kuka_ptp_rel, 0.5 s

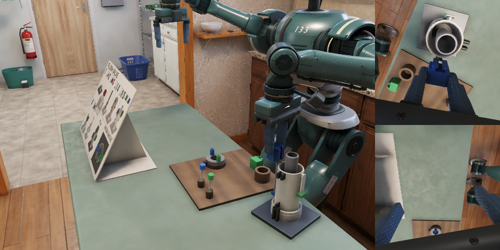R joints 119 42 -94 87 -69 106 -56, 473 -220 333, 0 1 -100, -97 -24 0, 110. L joints 90 70 -80 100 -89 99 136, 440 384 177, -1 0 -100, 96 28 0, 31. Torso joints 380. Base. Camera 887 956 546, -34 -85 -40, -93 38 -3

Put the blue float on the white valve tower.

R: PTP_REL {A1 -0.03, A2 -0.08, A3 -0.02, A4 -0.10, A5 -0.02, A6 0.00, A7 -0.04}
L: PTP_REL {A1 -1.08, A2 0.01, A3 -0.40, A4 0.00, A5 -0.59, A6 -1.31, A7 0.39}
L: GRIP(0.0)
